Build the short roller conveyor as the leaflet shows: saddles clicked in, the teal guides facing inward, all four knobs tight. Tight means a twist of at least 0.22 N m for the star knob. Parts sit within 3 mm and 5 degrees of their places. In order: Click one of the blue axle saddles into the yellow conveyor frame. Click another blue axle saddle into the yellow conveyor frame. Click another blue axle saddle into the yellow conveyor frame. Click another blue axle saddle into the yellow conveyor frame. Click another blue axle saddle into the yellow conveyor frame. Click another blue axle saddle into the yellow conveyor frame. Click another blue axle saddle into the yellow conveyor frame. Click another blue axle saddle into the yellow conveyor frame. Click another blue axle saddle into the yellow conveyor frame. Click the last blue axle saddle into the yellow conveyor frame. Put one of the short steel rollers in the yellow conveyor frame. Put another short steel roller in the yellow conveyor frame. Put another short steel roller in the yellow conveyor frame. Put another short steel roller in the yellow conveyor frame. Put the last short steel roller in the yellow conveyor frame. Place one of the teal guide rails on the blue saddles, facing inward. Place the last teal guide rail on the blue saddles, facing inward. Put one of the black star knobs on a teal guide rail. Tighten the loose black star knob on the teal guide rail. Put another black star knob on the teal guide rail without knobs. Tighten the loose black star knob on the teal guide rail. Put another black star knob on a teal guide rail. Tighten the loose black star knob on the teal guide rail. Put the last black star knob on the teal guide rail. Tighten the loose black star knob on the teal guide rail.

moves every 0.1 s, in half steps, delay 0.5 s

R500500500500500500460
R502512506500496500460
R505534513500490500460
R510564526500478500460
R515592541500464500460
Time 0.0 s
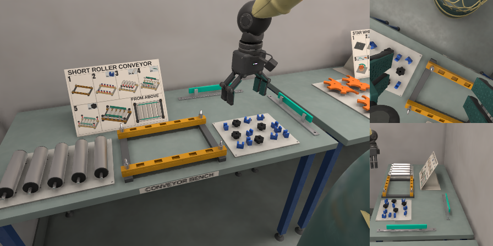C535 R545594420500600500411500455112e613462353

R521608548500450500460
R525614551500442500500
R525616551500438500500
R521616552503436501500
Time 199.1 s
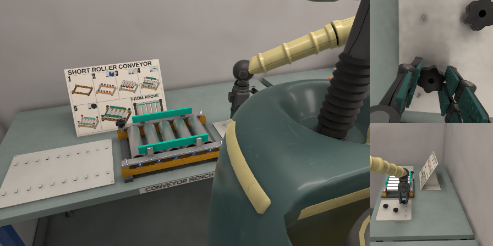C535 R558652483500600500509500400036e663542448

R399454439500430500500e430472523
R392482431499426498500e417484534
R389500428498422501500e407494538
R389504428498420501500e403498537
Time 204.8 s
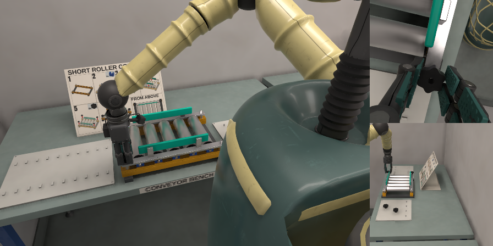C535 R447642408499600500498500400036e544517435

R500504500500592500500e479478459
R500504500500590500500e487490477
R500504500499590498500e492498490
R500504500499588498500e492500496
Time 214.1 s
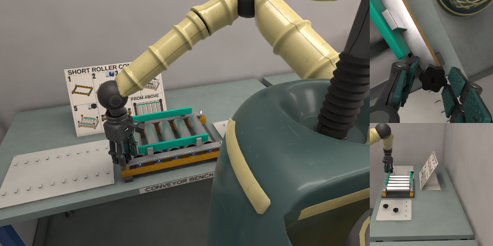C535 R447642408500600500471500404048e547529445

R500500500500396500500e509540520
R502500499500396500500e508534516
R499500498501396502500e505534515
R499502498500396500500e505534513
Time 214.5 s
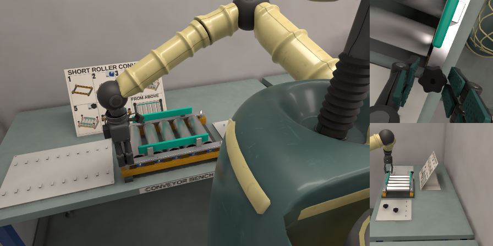C535 R447642409500600500550500413048e550539451

R498500501500396500500e504532511
R500500500502396499500e504532511
R500498500501396502500
R502500499500396500500e505524509
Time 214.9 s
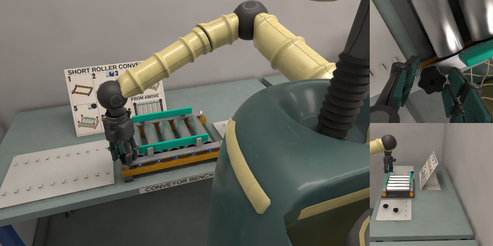C535 R447642408500600500597500474048e551547455

R500500500500396500500e503526508
R500502500500398500500e503528508
R500500500500404500500e503526508
R499500498500426500460
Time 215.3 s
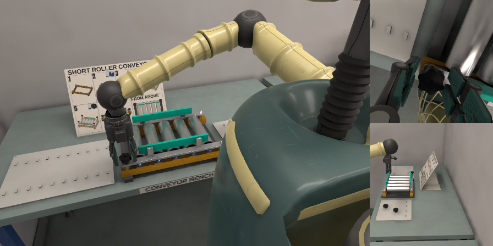C535 R447642408500600500587500550048e552554458

R500500500500462500460
R500500500500490500460
R501500504502500499490
R501500502502518499490
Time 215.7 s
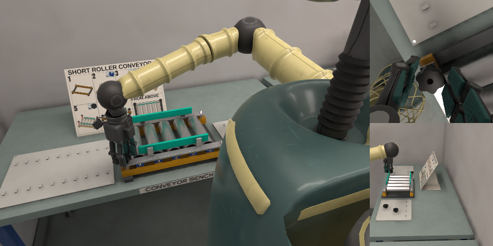C535 R447642409500600500527500596048e553560459

R501500502500554500490e502494499
R501500502500584500490
R501500502502600499500e497474492
R501500502502604499500e497476492
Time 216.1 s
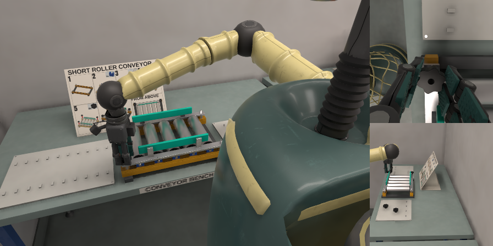C535 R447642408500600499502501600036e553560459

R501500502500606500500
R501500502500606500500e494470489
R500500500500606500500e495474491
R500500500500604500500e494472489
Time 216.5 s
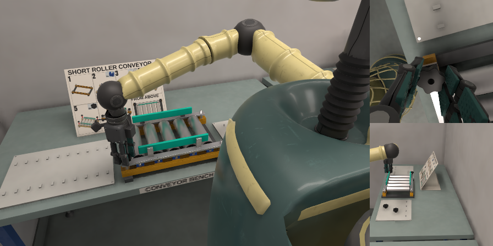C535 R447642408500600499544501590036e553557458

R500500500499604498500e493466486
R500500500500604500500e495464485
R500500500500604500500e493468486
R500500500499604498500
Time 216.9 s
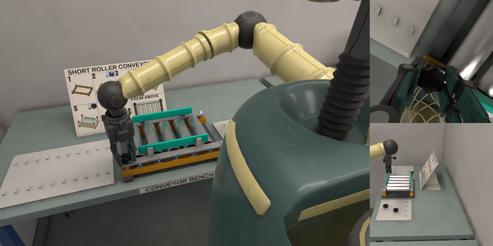C535 R447642408499600500595501531036e552551457

R498500501500606500500e491462480
R498500501500604500500
R498500501500604500500e490462478
R496500501500604500500
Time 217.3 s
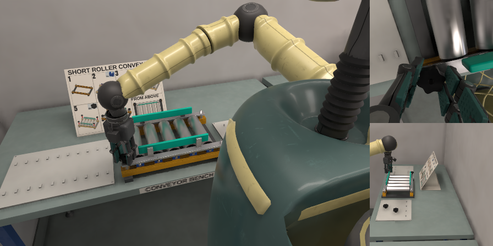C535 R447642408499600500589501455036e551544454

R496500501498606501500e489458474
R496500501500608500500e487458471
R497500503500610500500
R497500503498610501500e484452461
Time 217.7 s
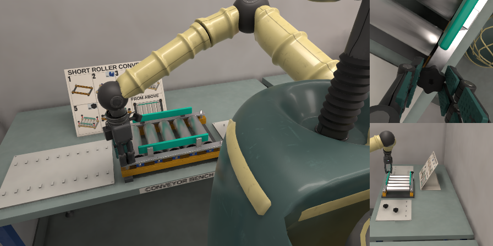C535 R447643408500600500531500405036e549535449

R497500503500610500500e481452460
R497500503500610500500
R497500503500610500500e476448447
R499500503500610500500e475450443
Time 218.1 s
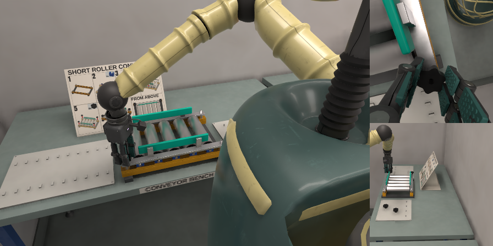C535 R447643408500600500453500412036e546525442

R499500504502604499500e474452441
R499500504502596499514
R499500504502564499512
R499500504502526499500
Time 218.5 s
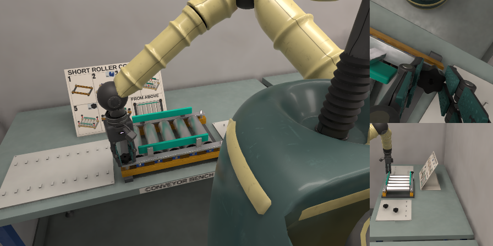C535 R447643408500600499403500475036e541514432

hold
hold
hold
R499500498
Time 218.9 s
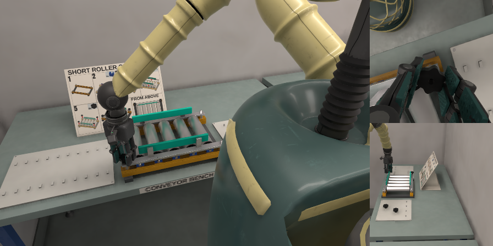C535 R447643408499600499412500547041e537506421

hold
hold
R501500497500462500500e512518528
R501500497500424500500e524536553
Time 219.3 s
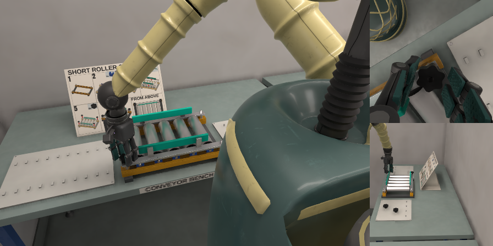C535 R447643409500600500414500552048e536505420

R501500502500404500500
R500500500500394500500e526550561
R499500498500390500500e526556561
R500502500500390500500e524554553
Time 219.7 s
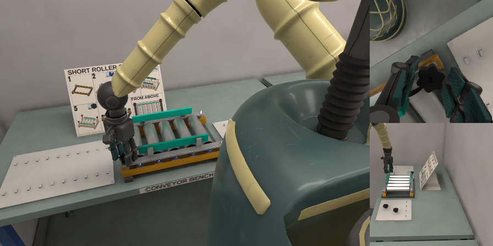C535 R447643408500600500409500542048e537507422

R501500502500392500500e521552548
R499500498500392500500e519552542
R499500498501390502500e518550538
R499500498500390500500e515548535
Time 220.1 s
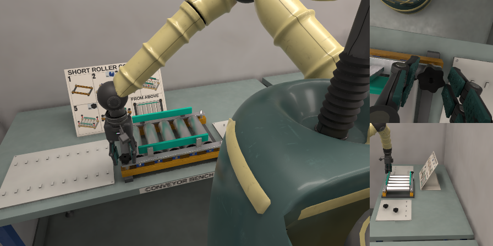C535 R447643408500600500406500466048e543517435

R500500500500394500500e513546531
R500502500500396500500e510546526
R500502500502396499500e511542524
R500500500503394501500
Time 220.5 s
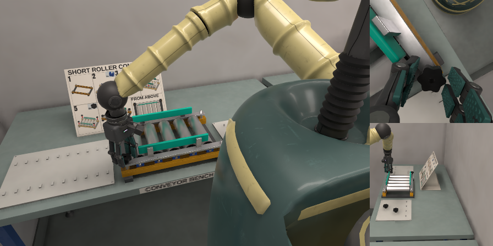C535 R447643408500600500461500408048e547529444

R499500498500396500500e509538520
R500500500500396500500
R500502500500396500500e506540517
R500500500500396500500
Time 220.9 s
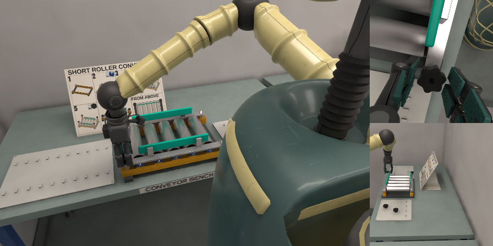C535 R447643408500600500539500408048e549538451

R500498500500396500500e507534514
R500498500500396500500e507530512
R502502499500396500500e503528509
R499500498500396500500e503528509
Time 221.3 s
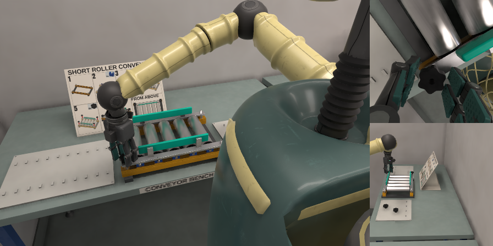C535 R447643408500600500593500463048e551546455

R499500498500396500500e503530509
R500500500501396502500e503526508
R500500500501398502500e502522506
R500500500500402500500e502522506
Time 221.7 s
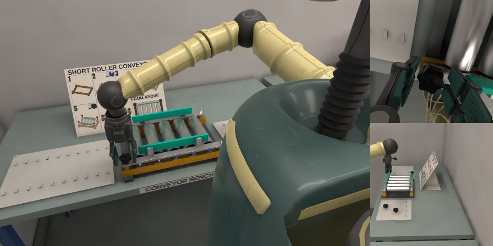C535 R447643408500600500592500539048e552553457

R500500500500422500460
R500500500500460500460
R502500499502488499460
R503500501502498499490
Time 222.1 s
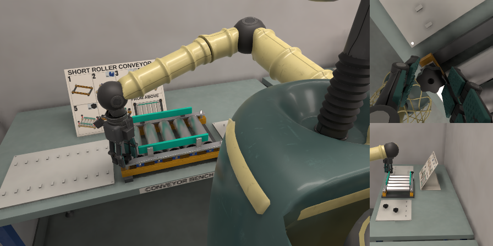C535 R447642408499600500538500593048e553558459

R503500501500516500490e501506502
R501500502500550500490
R500500500500582500500e499484496
R500500500500598500500
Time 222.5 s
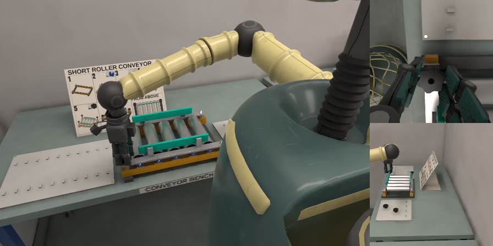C535 R447643408500600500502500600036e553560459

R500500500500604500500e497476492
R502502499500606500500e497478492
R502502499500606500500e495476491
R500500500500604500500e494470489
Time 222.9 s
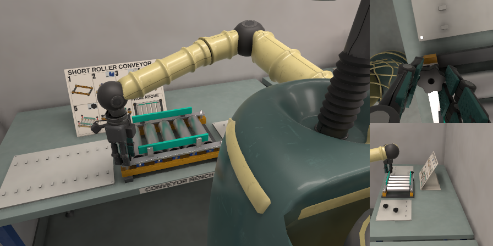C535 R447643408500600500534500594036e553559459

R500500500500604500500e494472489
R500500500500604500500
R500500500500606500500e493470488
R500500500498606501500
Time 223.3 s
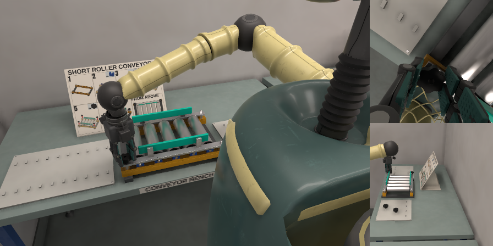C535 R447643408499600500591500542036e552554457

R500500500498604501500e492466484
R500500500500604500500e492466484
R498500501500604500500
R498500501500604500500e490462478
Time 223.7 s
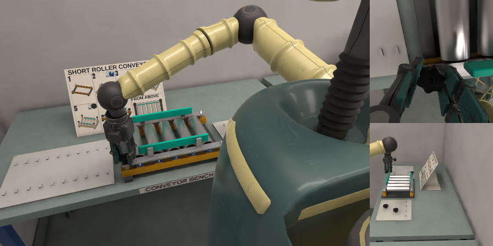C535 R447643408500600500594500465036e551547455

R498500501500604500500
R498500501500606500500e489458474
R498500501500610500500
R498500501500610500500e487454469
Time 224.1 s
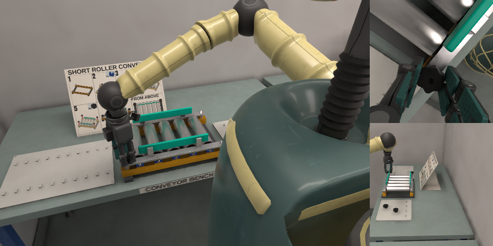C535 R447643408500600500550500414036e550541452

R498500501500610500500
R498500501500610500500e481452460
R499500503500610500500
R499500503500610500500e479450452
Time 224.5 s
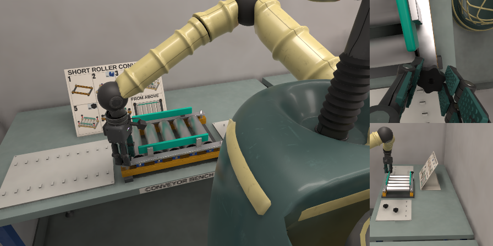C535 R447643408500600500464500407036e547529445

R499500503500610500500
R499500503500604500500e476452445
R501500502500596500515
R501500502500568500512e482470457
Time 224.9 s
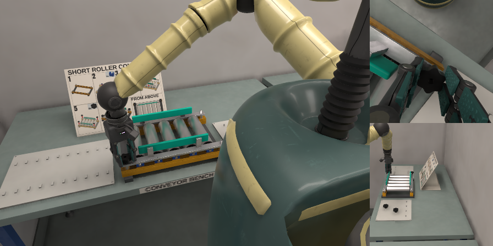C535 R447643408500600500407500464036e543519436

R500500500502530499500
hold
R501500502500500500500
hold
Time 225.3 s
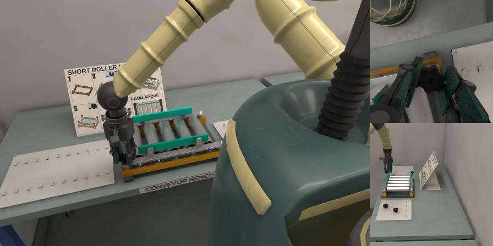C535 R447643408500600499408500540039e538509425

hold
R500500500500494500500
R499500498500462500500e511518526
R500500500500426500500
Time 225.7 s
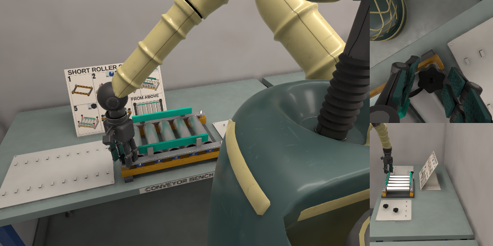C535 R447643408500600500415500552048e537507422

R501500502500404500500e525544557
R500500500500394500500e526552561
R499500498500392500500e524554555
R499500498500392500500e522554549
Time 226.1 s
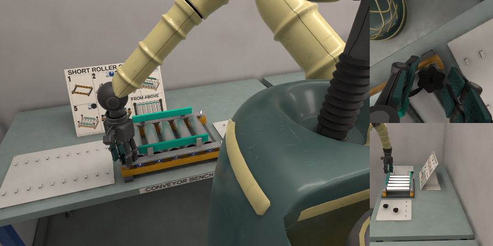C535 R447643408500600500409500541048e538509424

R499500498500392500500
R500500500500390500500e517550541
R500500500500390500500e519552540
R500500500501390502500e517550534
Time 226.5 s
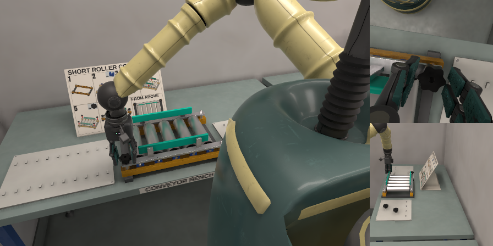C535 R447643408500600500406500466048e543519436

R500500500501392502500e515544529
R499500498500396500500e509542524
R499500498502398499500e507540521
R500502500502396499500
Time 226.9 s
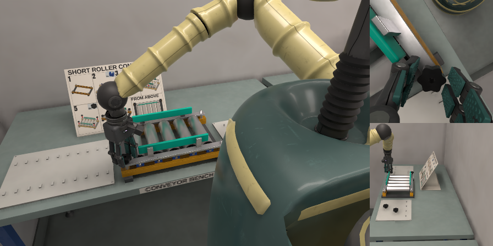C535 R447643408500600500461500408048e547530446

R500500500500396500500e509538518
R502500499500396500500e509540520
R500502500500396500500e508536516
R500502500500394500500e505532513
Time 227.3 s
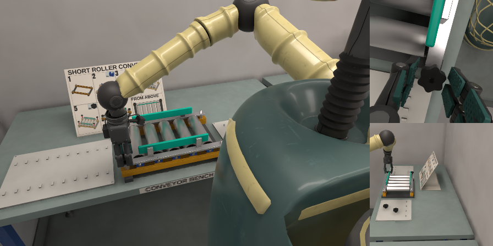C535 R447643408500600500539500408048e550540451

R500500500500396500500e507532512
R502500499500396500500e504532511
R499500498500396500500e503528509
R499498498500396500500e503524508
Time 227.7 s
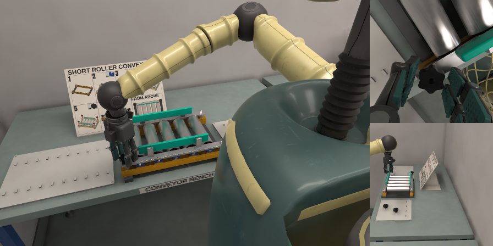C535 R447643408500600500593500462048e551547455

R499498498501396502500e503526508
R500500500501396502500e503526508
R500502500500398500500e503526508
R500502500500402500500
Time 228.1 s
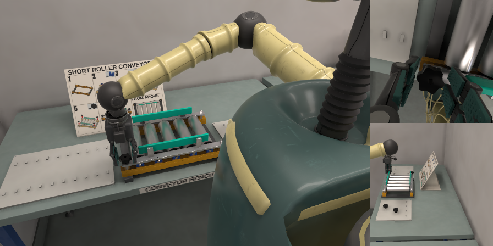C535 R447643408500600500592500539048e552554458

R500500500502422499460e501514504
R500498500502460499460
R499500498500488500460
R500500500500498500490
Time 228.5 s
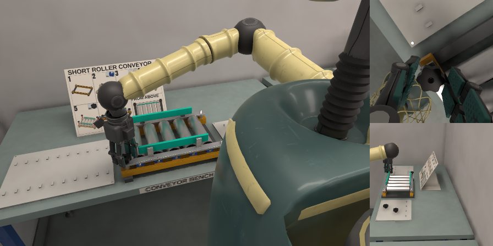C535 R447643408500600500538501593048e553560459

R500500500500516500490
R500500500500552500490e499492498
R500500500500584500500
R500500500500598500500e498480494
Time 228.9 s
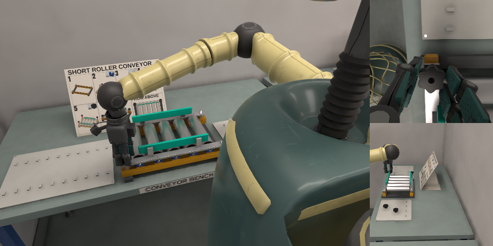C535 R447643408500600500502500600039e553562460

R498500501500602500500
R498500501500604500500e497474492
R500502500500604500500e498480494
R500502500500604500500
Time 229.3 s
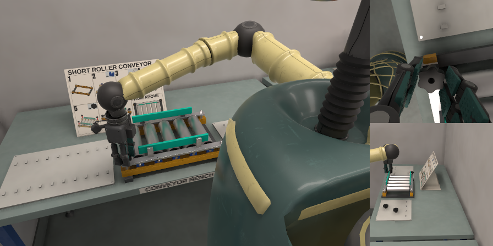C535 R447643408500600500536500593039e553559459

R500502500500604500500e494472489
R500500500500606500500e494474489
R500500500500606500490
R498500501500604500490e493468486
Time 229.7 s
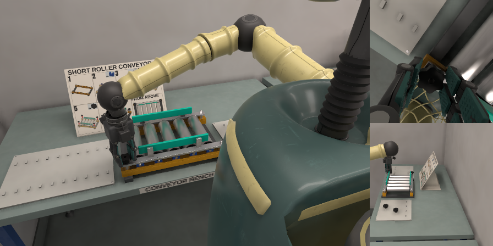C535 R447643408500600500591500541038e552555458

R498500501500604500490e493474488
R498500501500604500500
R500500500500604500500e491462482
R500500500500604500500
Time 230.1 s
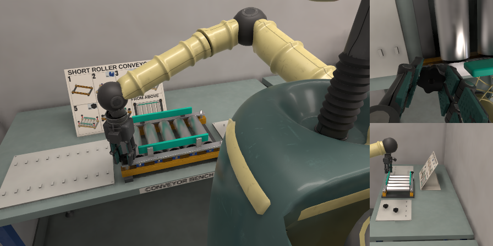C535 R447643408500600500593500464036e551547455

R500500500500604500500e490462478
R500500500500604500500
R500500500500606500500e489458474
R500500500500608500500
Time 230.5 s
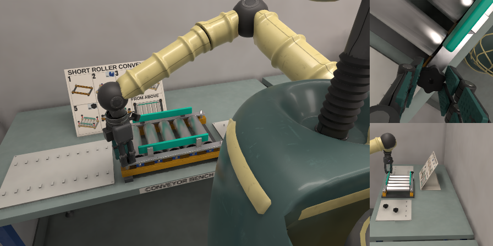C535 R447643408500600500541500409036e550540452

R498500501500610500500e484456468
R499500503500610500500
R499500503500604500500e483452459
R499500503500598500500
